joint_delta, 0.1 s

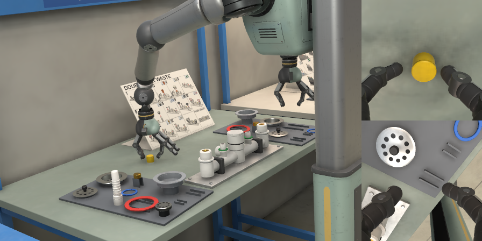R joints 87 85 -123 136 -63 -25 -79, 268 -361 153, 0 0 -100, -82 -57 0, 46, tips 0 -32 145, 23 102 129, 0 31 147, -23 101 131. L joints 75 7 -123 50 -53 10 -7, 606 124 28, 0 0 -100, 84 54 0, 44, tips 0 32 145, 23 -103 129, 0 -30 147, -23 -103 129. Torso joints 939. Base. Camera -762 1426 641, 65 -71 -25, -75 -66 -9

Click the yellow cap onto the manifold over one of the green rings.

R500500500500500500500501i500500500m500500500r500503497 L496495498487502505496495t500496500i500500500m500503500r500500500 B500500500
